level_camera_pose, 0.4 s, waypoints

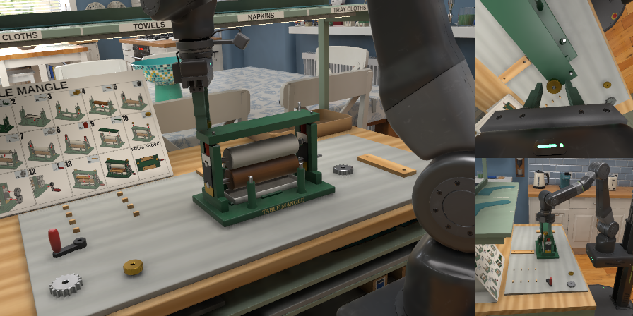R -80 202 839, 1 100 0, -4 0 -100, 45. Base. Camera 1184, -2 32 95, 100 7 0
R480551460501600500496500400045 B500500500

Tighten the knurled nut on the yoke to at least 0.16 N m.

R480550460501600500496500400042
